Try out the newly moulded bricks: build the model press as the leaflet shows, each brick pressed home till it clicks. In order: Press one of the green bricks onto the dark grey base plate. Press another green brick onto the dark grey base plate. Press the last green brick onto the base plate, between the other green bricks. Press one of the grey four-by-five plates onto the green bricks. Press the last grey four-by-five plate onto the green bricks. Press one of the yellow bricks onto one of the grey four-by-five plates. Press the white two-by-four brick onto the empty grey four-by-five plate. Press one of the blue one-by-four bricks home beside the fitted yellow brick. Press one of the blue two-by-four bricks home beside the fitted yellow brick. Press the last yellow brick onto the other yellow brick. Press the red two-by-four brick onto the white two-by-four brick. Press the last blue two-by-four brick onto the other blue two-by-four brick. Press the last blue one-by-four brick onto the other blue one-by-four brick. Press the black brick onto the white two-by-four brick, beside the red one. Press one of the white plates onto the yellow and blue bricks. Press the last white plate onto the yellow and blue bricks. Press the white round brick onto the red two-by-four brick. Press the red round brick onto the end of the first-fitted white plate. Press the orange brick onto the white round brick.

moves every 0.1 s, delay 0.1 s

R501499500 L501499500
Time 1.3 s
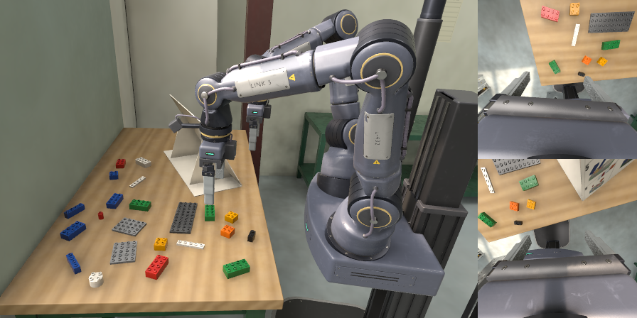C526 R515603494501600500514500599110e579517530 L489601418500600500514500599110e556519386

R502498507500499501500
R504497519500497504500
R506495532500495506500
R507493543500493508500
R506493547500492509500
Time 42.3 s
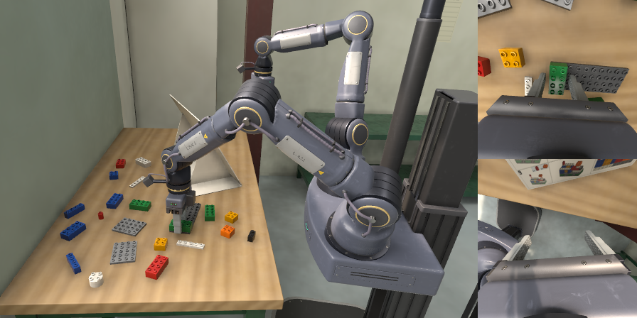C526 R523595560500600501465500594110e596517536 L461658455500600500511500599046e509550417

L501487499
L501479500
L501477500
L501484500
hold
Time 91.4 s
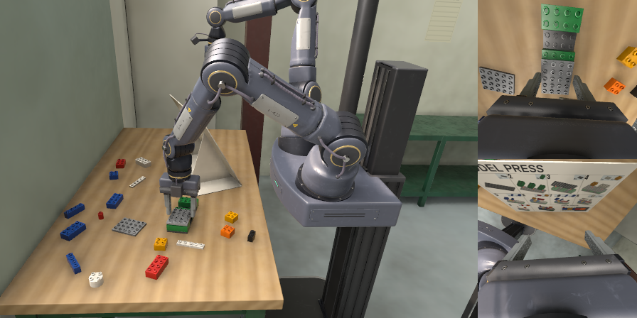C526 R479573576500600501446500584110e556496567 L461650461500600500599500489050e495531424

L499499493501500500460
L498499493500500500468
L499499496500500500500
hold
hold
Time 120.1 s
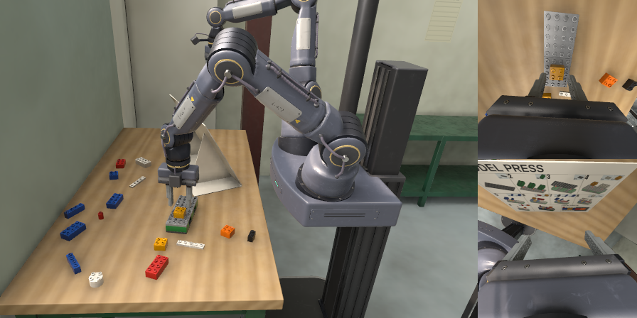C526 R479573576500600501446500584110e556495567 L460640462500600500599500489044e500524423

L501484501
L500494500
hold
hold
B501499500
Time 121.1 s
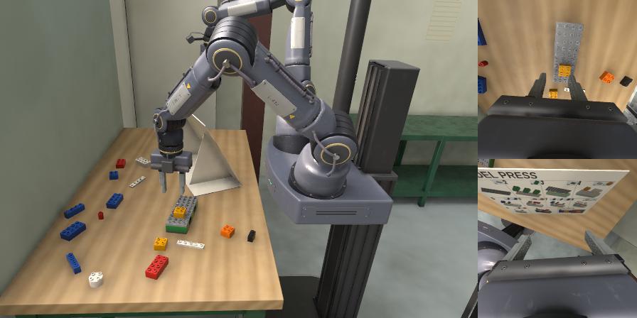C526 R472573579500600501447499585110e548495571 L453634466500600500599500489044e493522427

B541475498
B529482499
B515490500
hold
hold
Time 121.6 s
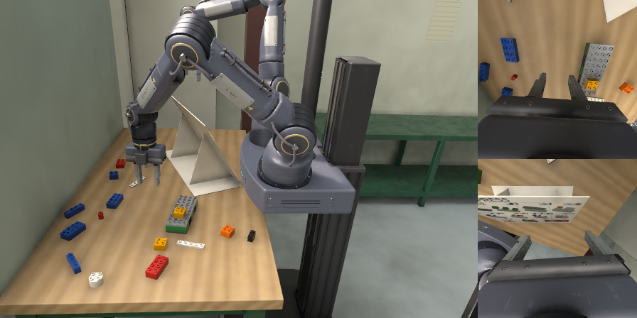C526 R454574590501600500447500585110e531496581 L434634477501600499599499489044e475522437

hold
hold
hold
hold
hold
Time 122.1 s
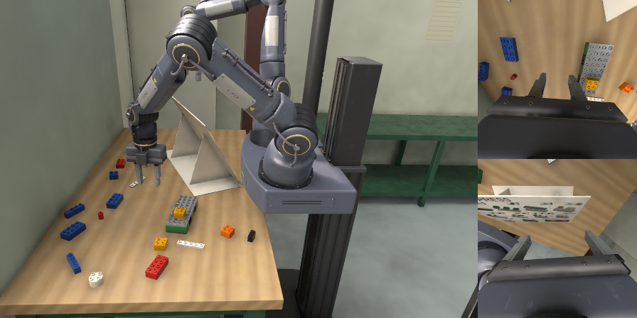C526 R454574590500600501447500585110e530495580 L434634476501600500599499489044e475522437

hold
hold
R496500498500502500497 L499500496500496500505
R490500496500504500495 L497500491500492500503
R484500494500507500505 L494499486500488500500
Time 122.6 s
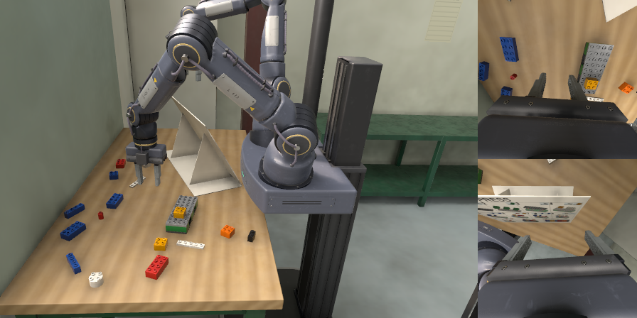C526 R454574590500600501448500585110e530495580 L434634476501600500600499491044e475522437

R481500492500509500490 L493498483500485500506
R480501491500509500500 L493498482500483500500
R481502491500509501500 L494499482500483500504
R481501491500509501500 L493499482500484501500
R481499491500509500497 L493498482500484501506
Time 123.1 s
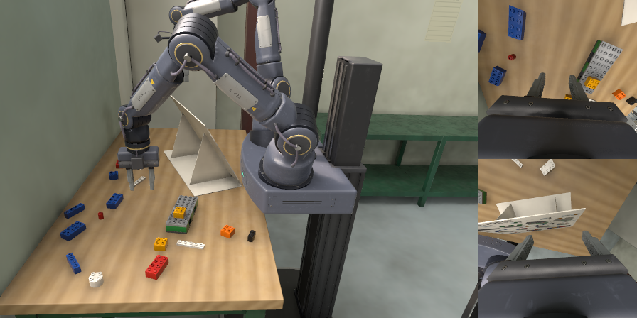C526 R444574586501600501461500592100e518494571 L431634468501600500599499517047e476522434

R482500492500509500500 L493498482500483500500
R483501493500510501500 L493499483500484500503
R483502492500510501500 L492499483500484500500
R484502491500509500495 L492499483500484500500
R485502491500509500500 L492500483500483500500
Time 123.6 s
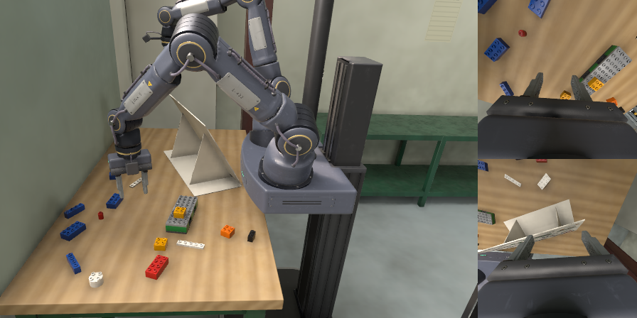C526 R433575581501600500479500598092e506496563 L426633458501600500588499548056e477522431

R485501491500509500497 L493501483500483500504
R486502491500509500500 L494501484500483500500
R485504490500510501500 L493501483500483501500
R485506490500509501500 L493500484500484501500
R484508489500509500495 L493499484500484500503
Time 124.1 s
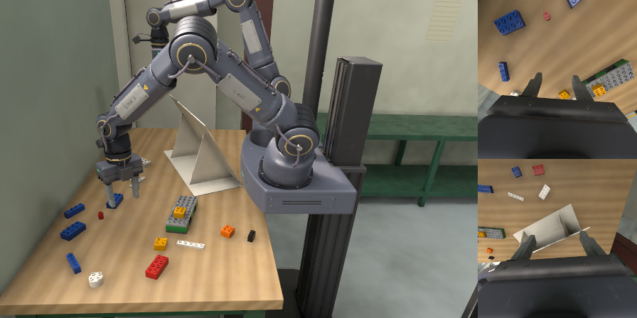C526 R426577576501600500494500600089e500498559 L422634450500600500571499570060e477523430

R483510490500509500500 L492498484500484500500
R484512491500509500500e479510486 L492499485500484500500
R485513491500510501500 L492499485500483500500
R486513490500510501495 L492500485500483500504
R487514491500509500500 L493500486500484500500
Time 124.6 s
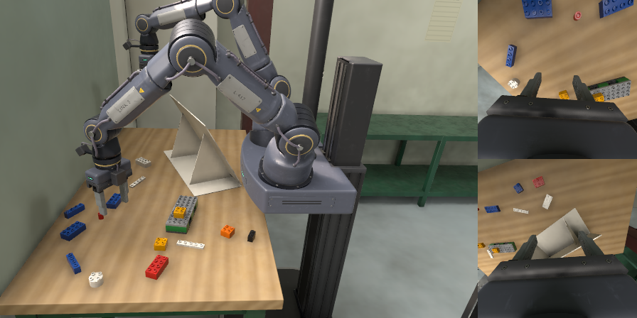C526 R417583571501600500511500599084e490502552 L418634442500600501547499588063e476524429

R488516492500509500500 L493500486500484500500
R489517492499509501500 L492501486500483500500
R491518492500509501495 L491503486499483500505
R493518494500509500500 L492504486499484500500
R495518495500509500500 L492504486500484501500
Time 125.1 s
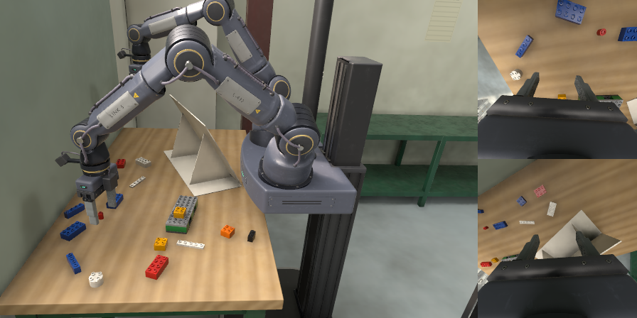C526 R410591566501600500527500596074e483507548 L413635434500600500519500598072e474527428

R496517496500508501500 L491503485500483501500
R497517495500506501495 L491503487500483500503
R496518497500506500500 L491504488500484500500
R497520498500506500500 L491504487500484500503
R497522498500506500500 L491505487500483500500
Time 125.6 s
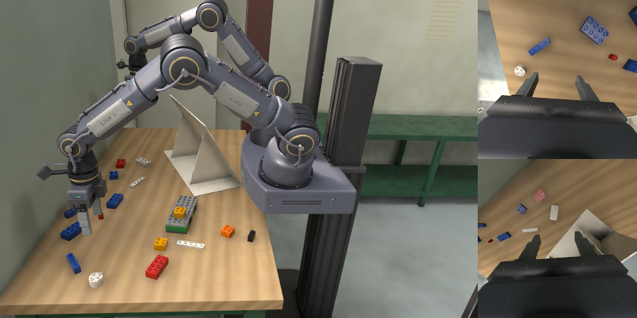C526 R408601564501600500540500591069e478512545 L408637427500600500489500599075e471531428

R499523498500506500495 L491506488500483500500
R499524498500507500500 L491507488500484500500
R499524498500506500497 L491506488500484501504
R498523499500506501500e488514494 L491506488500484501500
R498524499500506501500 L491507488500484500500
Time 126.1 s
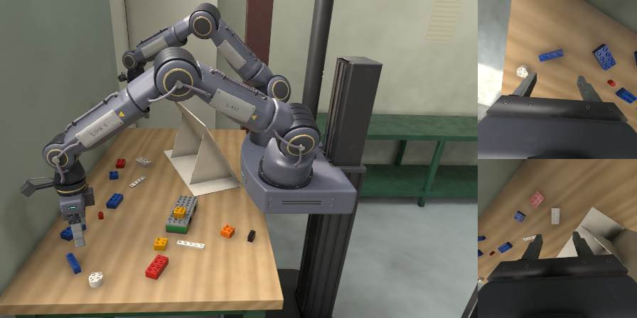C526 R406613563501600500551499586061e472517543 L403641420500600501460500592082e467538427

R499523500500506500500 L492507489500485500500
R499521501500505500495 L492505490500486500503
R500517500499504501500 L495504493499489500500
R501512499499503501500 L497503496499493500500
R502507500500502500500 L499501498500496501500
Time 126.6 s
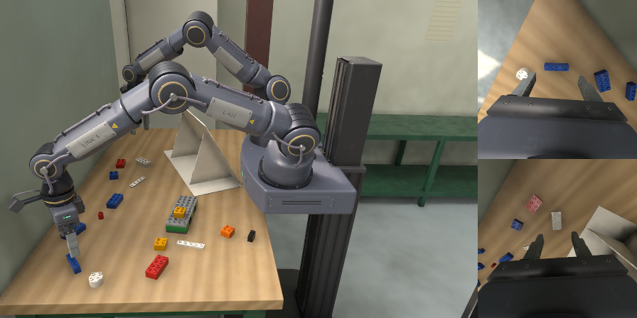C526 R405625562501600500559500581056e467523542 L398644415500600500438500578085e464545427

hold
R501499500
hold
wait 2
L501499501
R501499501 L501499502
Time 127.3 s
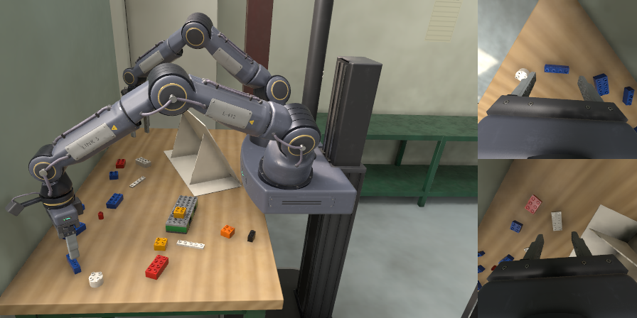C526 R405627562501600500560500580056e467524541 L397645414500600500435499576085e464545427

hold
hold
hold
R502509500
R503520500
R504531501
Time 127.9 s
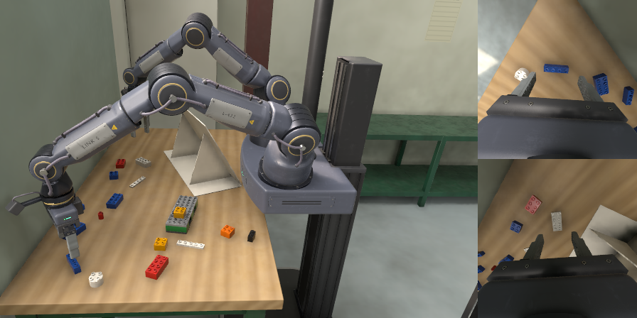C526 R405629562501600500560500580056e465526541 L397645414500600500435499576085e464545427

R503536502
R503538502
R502533501500499501500
R501526500
R501520500
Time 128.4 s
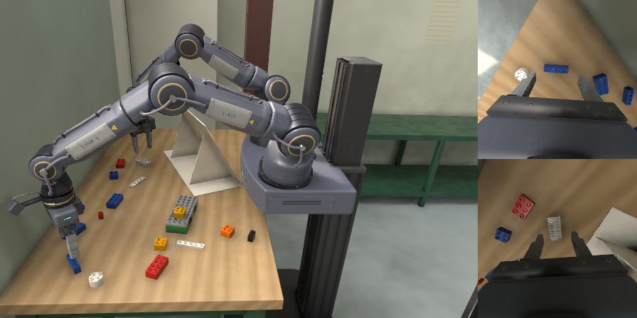C526 R406647563500600500559500580056e459536543 L397645414500600500435499576085e464545427

R501510500
hold
R501499501
hold
R501500500
R501505500
